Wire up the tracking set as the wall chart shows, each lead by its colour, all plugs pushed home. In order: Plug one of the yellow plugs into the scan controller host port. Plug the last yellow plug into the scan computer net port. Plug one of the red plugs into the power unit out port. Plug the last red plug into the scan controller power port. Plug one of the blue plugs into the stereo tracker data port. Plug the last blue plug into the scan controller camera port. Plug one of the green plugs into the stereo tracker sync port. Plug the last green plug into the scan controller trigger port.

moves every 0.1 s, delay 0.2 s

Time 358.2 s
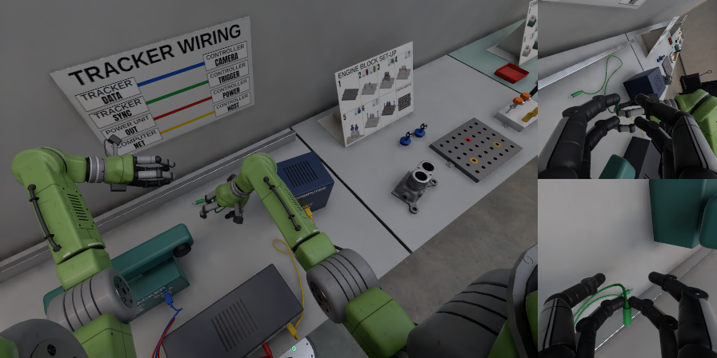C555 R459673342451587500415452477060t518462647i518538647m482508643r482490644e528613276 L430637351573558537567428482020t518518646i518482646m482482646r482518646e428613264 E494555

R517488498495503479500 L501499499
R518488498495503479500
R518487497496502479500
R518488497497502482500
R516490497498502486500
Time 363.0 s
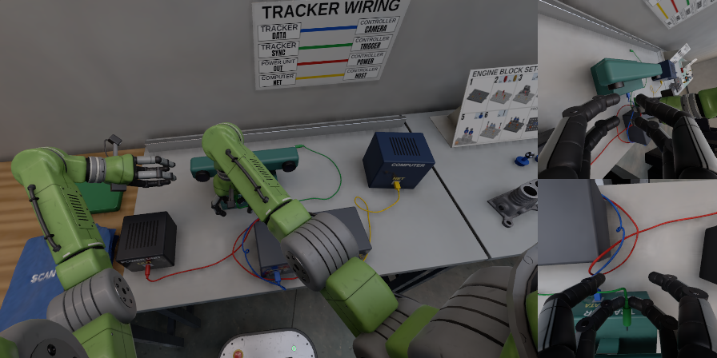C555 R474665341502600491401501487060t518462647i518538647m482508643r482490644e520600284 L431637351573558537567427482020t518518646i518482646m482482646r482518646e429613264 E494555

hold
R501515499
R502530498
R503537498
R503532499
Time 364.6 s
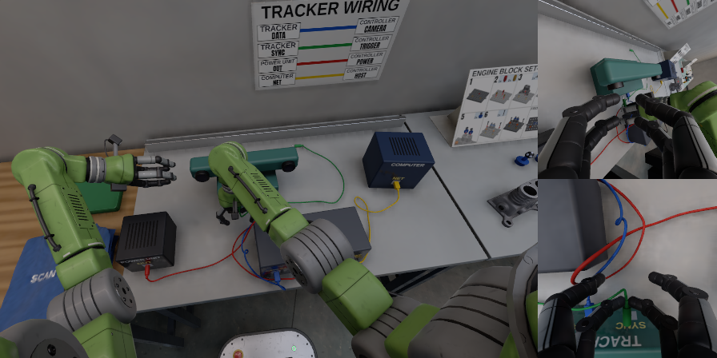C555 R475680341501600491401500487060t518462647i518538647m482508643r482490644e519606284 L431637351573558537567428482020t518518646i518482646m482482646r482518646e428613264 E494555

R501508498498499500500
R500517497497497500500
R500519497497497500500
R500515498
R501512499
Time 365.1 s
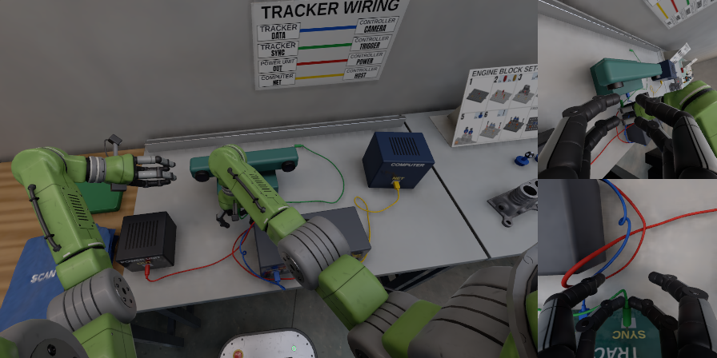C555 R474685340502599488401500484060t518462647i518538647m482508643r482490644e517607286 L431637351573558537567428482020t518518646i518482646m482482646r482518646e428613264 E494555

R501510499
R501506499
hold
hold
hold
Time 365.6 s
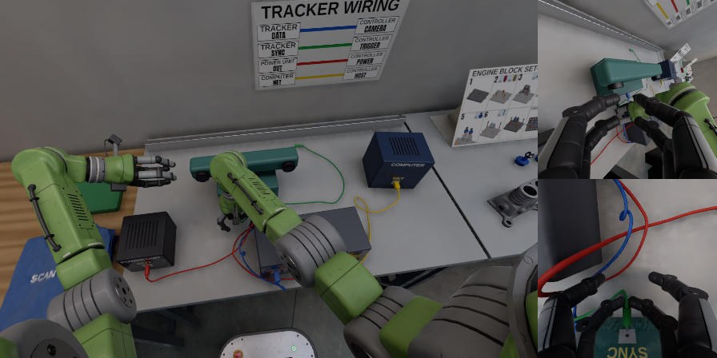C555 R474690340502599488401500484060t518462647i518538647m482508643r482490644e517609287 L431637351573558537567428482020t518518646i518482646m482482646r482518646e428613264 E494555

R501498501499499500500
R501498504498499500500
R501498505498499500500
R500499505
R500499504
R501499503500500500500e498502505
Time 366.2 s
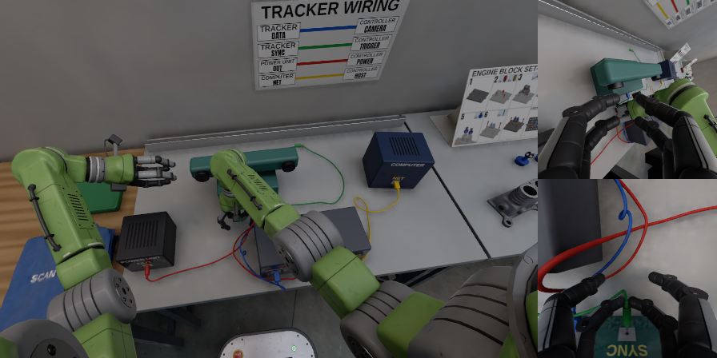C555 R474690342502599485401500483059t518462647i518538647m482508643r482490644e515607290 L431637351573558537567428482020t518518646i518482646m482482646r482518646e428613264 E494555

R501498504
R500498504
R500498503
hold
hold
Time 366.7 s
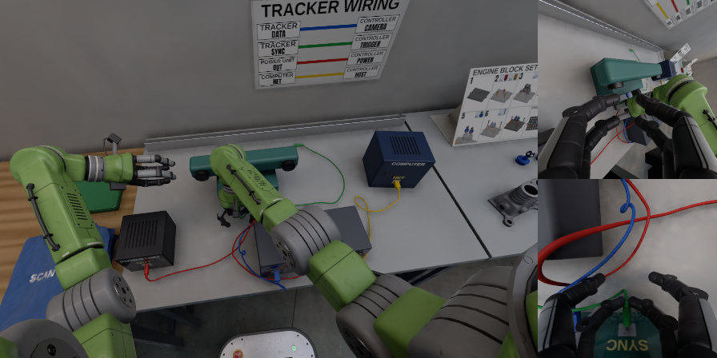C555 R474689344503599485401500483059t518462647i518538647m482508643r482490644e515606292 L431636351573558537567428482020t518518646i518482646m482482646r482518646e428613265 E494555

hold
R500498503
R500498505
R500498507
R500498507
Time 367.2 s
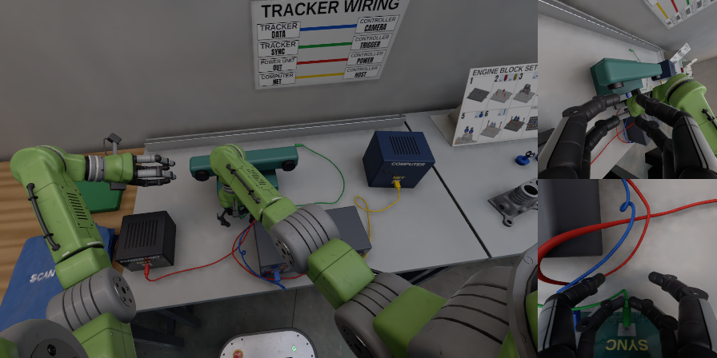C555 R474689345503599485402500483059t518462647i518538647m482508643r482490644e514606293 L431636351573558537567428482020t518518646i518482646m482482646r482518646e428613265 E494555

R499496508
R499496509
R499496510
R499496511
hold
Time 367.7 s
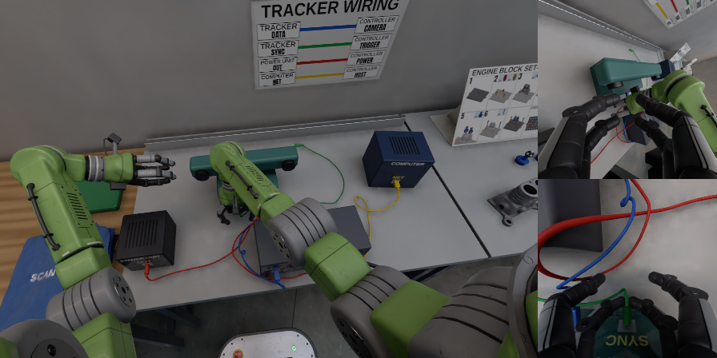C555 R473689347503599485402500483059t518462647i518538647m482508643r482490644e513605296 L431636351573558537567428482020t518518646i518482646m482482646r482518646e428613266 E494555

hold
R500497504
R501498502
R501499499
R501499497
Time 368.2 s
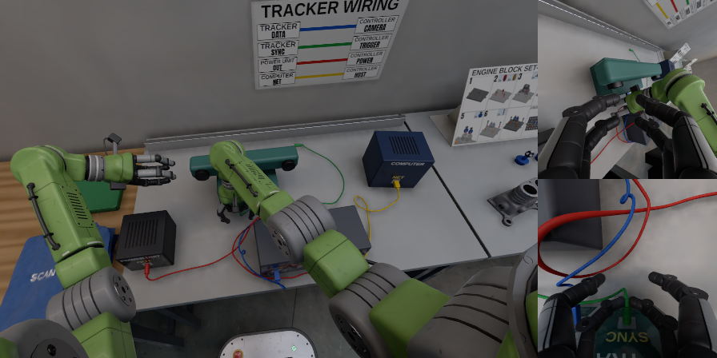C555 R473689347503599485401500483059t518462647i518538647m482508643r482490644e513605296 L431636351573558537567428482020t518518646i518482646m482482646r482518646e428613265 E494555

hold
hold
hold
R501499498m500510500r500492499
Rm500508499
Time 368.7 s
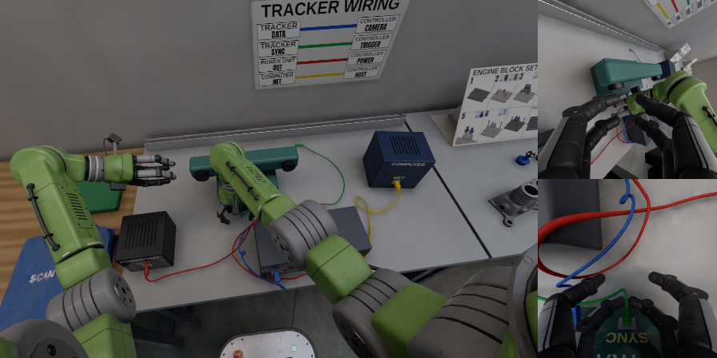C555 R473689346502599485401500483059t518462647i518538647m482508643r482490644e514606293 L431636350573558537567428482020t518518646i518482646m482482646r482518646e428613264 E494555

Rm500508498r500492498
Rm500512501r500489500
Rm500508504r500493503
Rm500504504r500497504
Rm500500503
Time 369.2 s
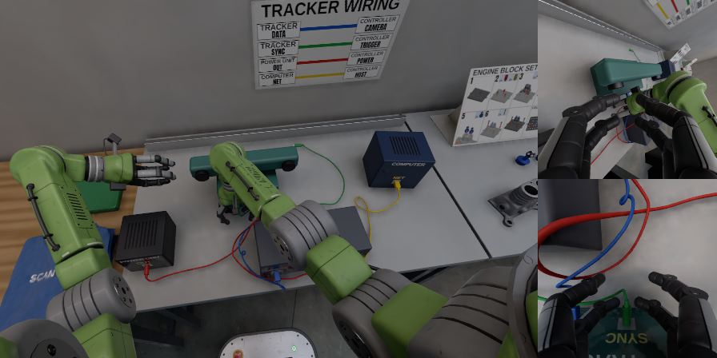C555 R473689346503599485401500483059t518462647i518538647m482521644r482478643e514606293 L431636350573558537567428482020t518518646i518482646m482482646r482518646e428613264 E494555

hold
hold
hold
R501484495500500501500e505501494 L486504500505505505500
R501468493501501504500e510499487 L471509500511511511500
R500457495503501510500e518499482 L459512501516518517500
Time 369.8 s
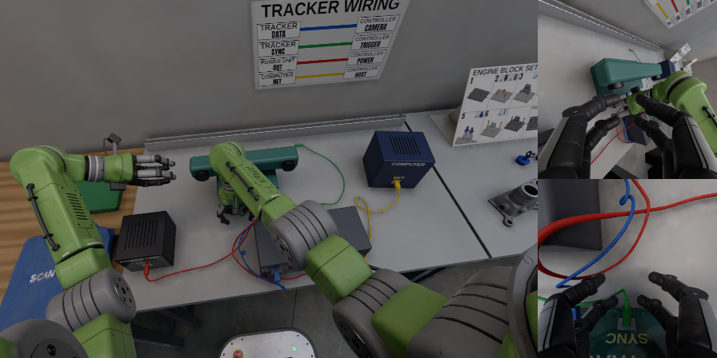C555 R473687345502599485401499483059t518462647i518538647m482521646r482478646e515606292 L429637351572559536568430479020t518518646i518482646m482482646r482518646e427612265 E494555

R499456498504502516500 L455514501520522520500
R498458501504503519500 L456516501521525522500
R497460504504503520500 L461517500521527523500
R497462505504503520500 L467518499521528523500
R497464505504503521500 L471520497520529523500
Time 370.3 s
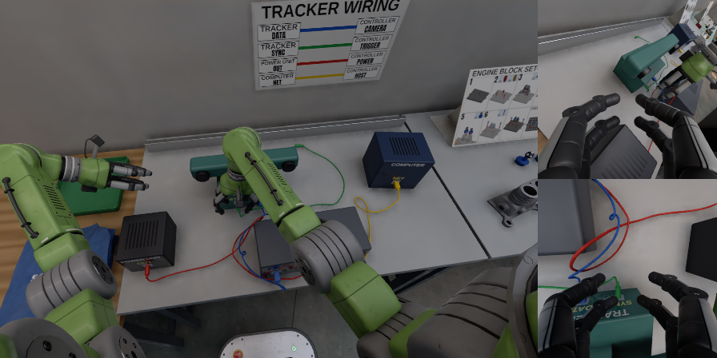C555 R471666345476597493404475486059t518462647i518538647m482521646r482478646e525607283 L407646352564570531567468434020t518518646i518482646m482482646r482518646e416611273 E494555

R497465505504503521500 L475522496519530522500
R497464505504502521500 L478522496517531521500
R496462505504502521500 L479522496516532521500
R496461505503502520500 L480520496515533520500
R496464505503502517500 L481519495514534520500
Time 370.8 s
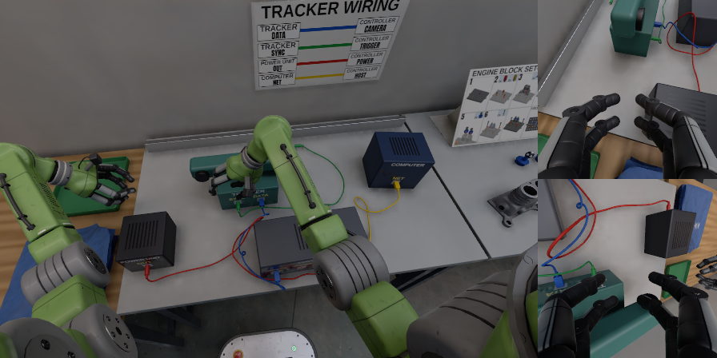C555 R468648348443582502418444487059t518462647i518538647m482521646r482478646e533608277 L393658350551582524525513404020t518518646i518482646m482482646r482518646e411614277 E494555

R497469504502502513500 L483516494513535519500
R498480502501501508500 L484512492512536518500
R500492500 L486508489511537517500
L487504485510537517500
L489500481508537516500
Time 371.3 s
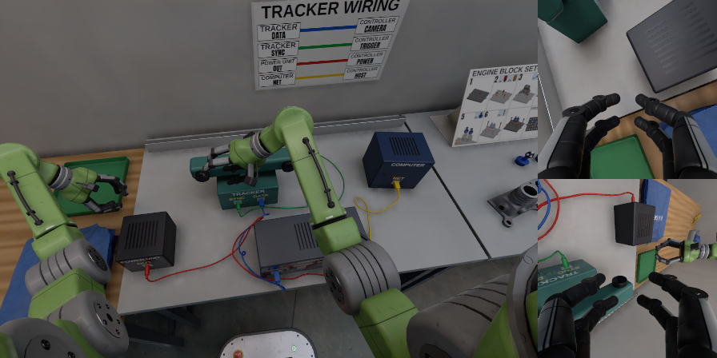C555 R466635351428570506430429487059t518462647i518538647m482521646r482478646e536608275 L383666347537592517458532415020t518518646i518482646m482482646r482518646e410617278 E494555

L490496478507538515500
L491493477505538514500
L491492476504539513500
L491492476502539513500
L491492475501540512500
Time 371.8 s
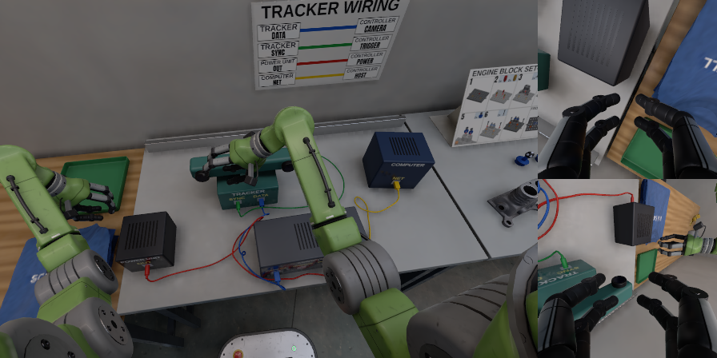C555 R466635351428570506430429487059t518462647i518538647m482521646r482478646e536608276 L376665336520597509409522466020t518518646i518482646m482482646r482518646e414621274 E494555

L491491475500540511500
L491491474499540510500
L490491473497539510500
L490491472496540509500
L489491471495539508500
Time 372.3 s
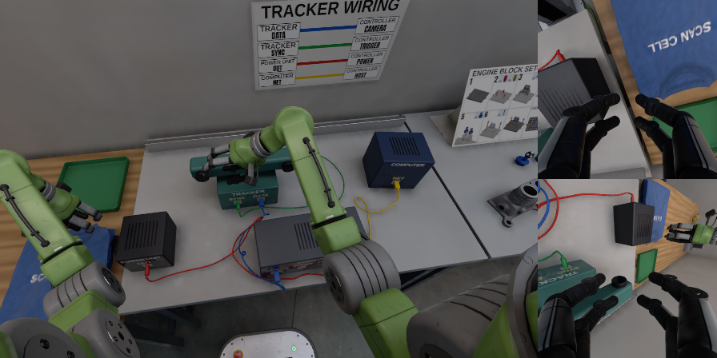C555 R466635351428570505430429487059t518462647i518538647m482521646r482478646e536608276 L370661323504600500406504534020t518518646i518482646m482482646r482518646e417624269 E494555

L490491473494534507500
L492492477495526505500
L496496486497515503500
L499498494
Le501490500
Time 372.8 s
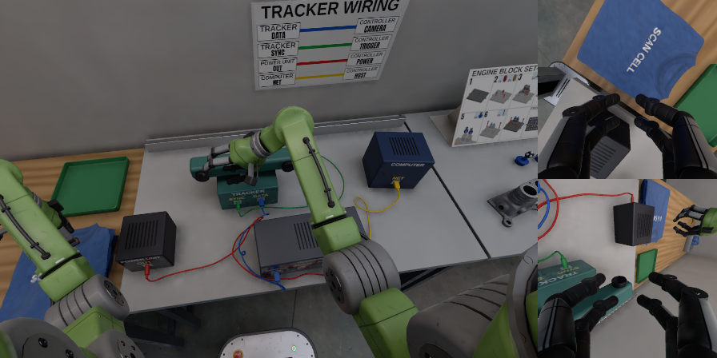C555 R466635351428570506430429487059t518462647i518538647m482521646r482478646e536608276 L365657311492599494436499577020t518518646i518482646m482482646r482518646e420624264 E494555

L501499500499500500500
hold
hold
Le503492497
Le503492497
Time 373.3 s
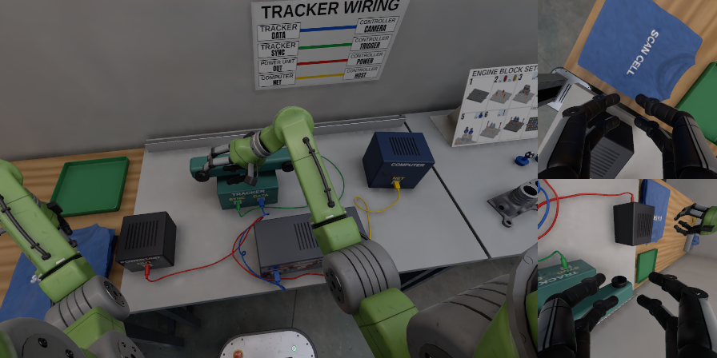C555 R466635351428570506430429487059t518462647i518538647m482521646r482478646e536608276 L365657311492599493436500577020t518518646i518482646m482482646r482518646e420624264 E494555

L501499498
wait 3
B502500497
B508499488
B516496475
B525494461
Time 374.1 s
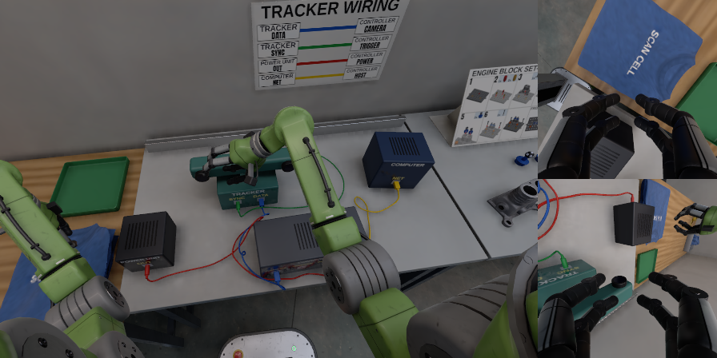C555 R466635351428570506430429487059t518462647i518538647m482521646r482478646e536608277 L365657311492599493436500577020t518518646i518482646m482482646r482518646e421624266 E494555

B532492448
B539490437
B544487429
B548486424
B550486421
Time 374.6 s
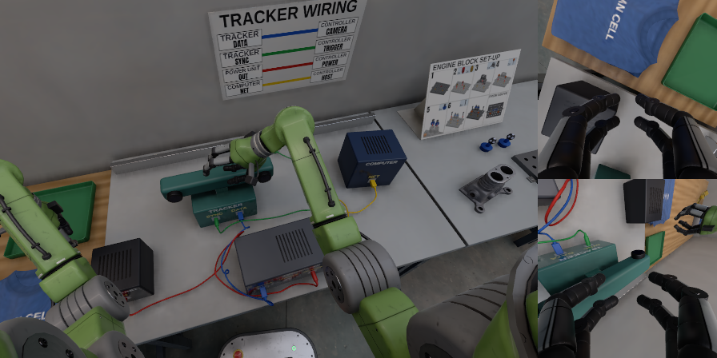C555 R466635351429570506430430487059t518462647i518538647m482521646r482478646e538608278 L365658312492599493436500577020t518518646i518482646m482482646r482518646e423624269 E494555

B550486420
B549486422
B545487426
B541489433
B535491443
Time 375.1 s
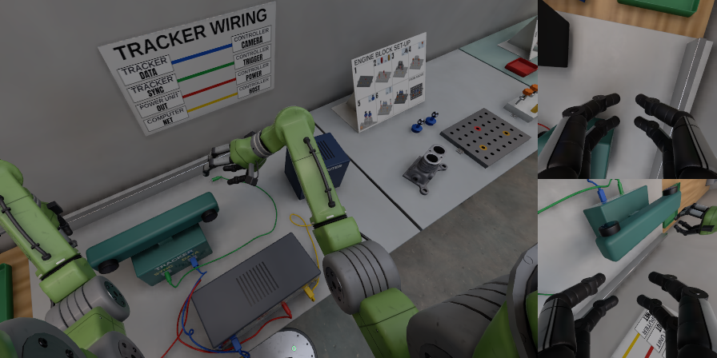C555 R466635350428570505430429487059t518462647i518538647m482521646r482478646e538608276 L365658311492599493436500577020t518518646i518482646m482482646r482518646e422624267 E494555

B529493455
B521495467
B512497481
hold
hold
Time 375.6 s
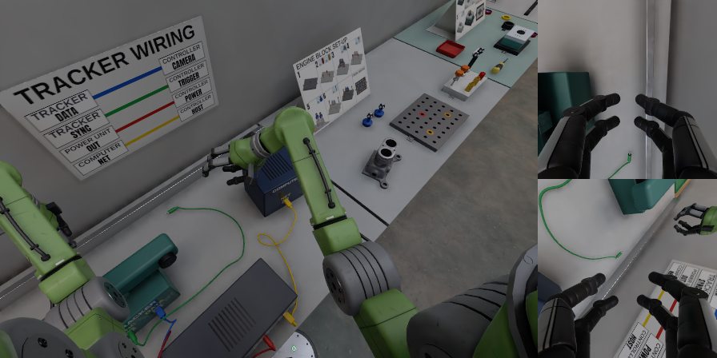C555 R465635350428570505430429487059t518462647i518538647m482521646r482478646e536608274 L365657310491599493436500577020t518518646i518482646m482482646r482518646e420624263 E494555

hold
hold
hold
hold
hold
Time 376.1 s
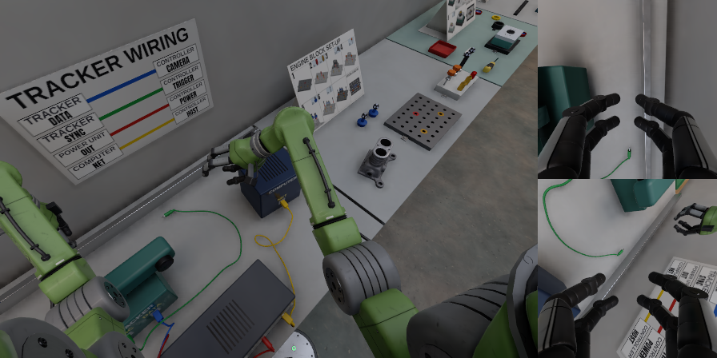C555 R466635351428570506430430487059t518462647i518538647m482521646r482478646e536608277 L365657311492599493436500577020t518518646i518482646m482482646r482518646e420624265 E494555

hold
hold
hold
L512504509
Re500501501 L525510521e511500505
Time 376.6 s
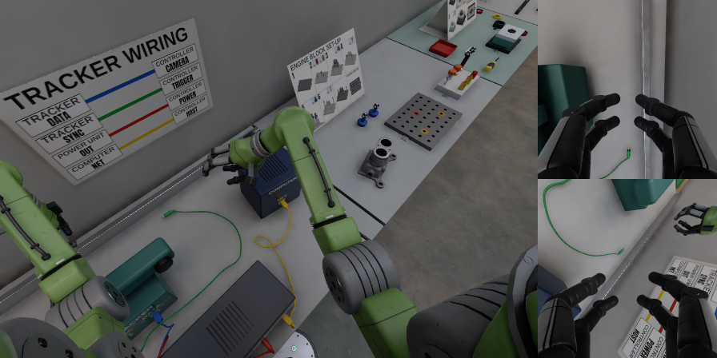C555 R466635351428570506430429487059t518462647i518538647m482521646r482478646e536608276 L365657311492599493436500577020t518518646i518482646m482482646r482518646e420624264 E494555

L535515530
L540516534
L542518536
L542517536
L542518535
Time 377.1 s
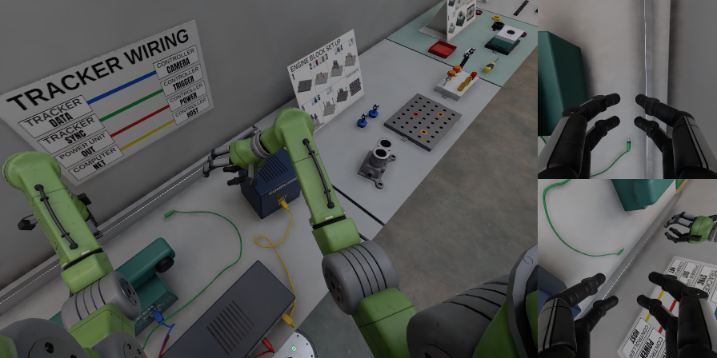C555 R466636351428570506430429487059t518462647i518538647m482521646r482478646e536609276 L379665324491599492436500577020t518518646i518482646m482482646r482518646e427626268 E494555

L542518535
L541519535
L539520534
L531523526
L520523517
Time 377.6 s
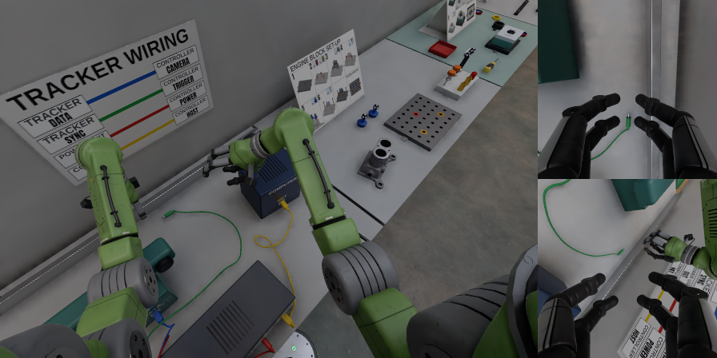C555 R466636351428570506430430487059t518462647i518538647m482521646r482478646e536609276 L400675343491599492436501577020t518518646i518482646m482482646r482518646e433626277 E494555

L509515507
L503504501502500500500
hold
L500499498
Re499504503 L500501499e499505502
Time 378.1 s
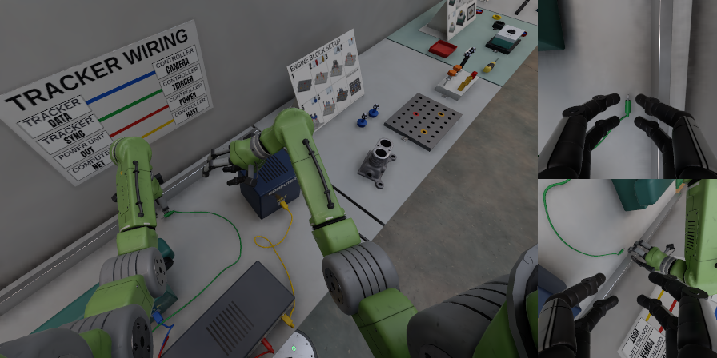C555 R465636350428570506430429487059t518462647i518538647m482521646r482478646e536609275 L407683349491599493436500577020t518518646i518482646m482482646r482518646e435626279 E494555

L500509499
L499517499500501500500
L499520499
L499518499500501500500
L500511498
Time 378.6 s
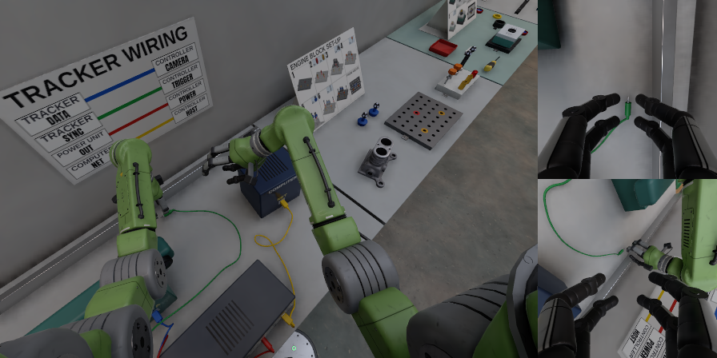C555 R465634351428570506430429487059t518462647i518538647m482521646r482478646e535608276 L406686349492599493437500578020t518518646i518482646m482482646r482518646e434627279 E494555

L500504498
hold
hold
L502506500
L502512500
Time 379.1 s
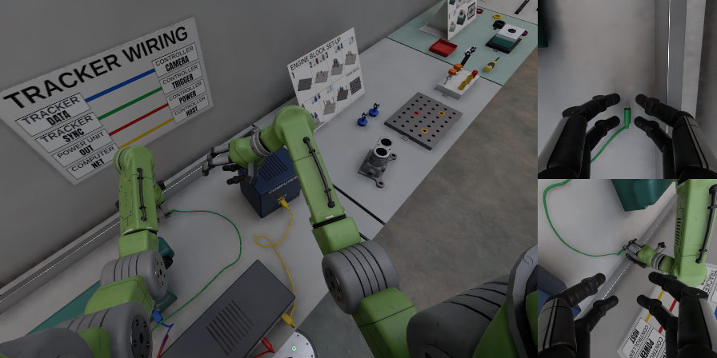C555 R465634351428570506430429487059t518462647i518538647m482521646r482478646e536608276 L406690349492599493437500578020t518518646i518482646m482482646r482518646e434627279 E494555

L501514499
L500511500
L501508499
L501506499
L501503499t500500501
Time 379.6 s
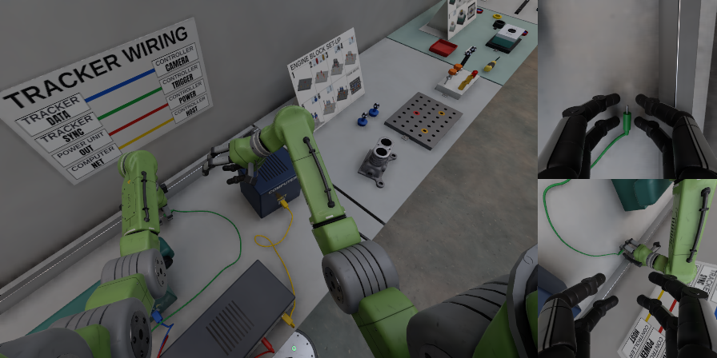C555 R466634351428570506430429487059t518462647i518538647m482521646r482478646e536608276 L406696349492599493437500578020t518518646i518482646m482482646r482518646e434627279 E494555

hold
Lt500500502
Lt500500501m500501502r500499501
hold
L499499497t500500499m500502502
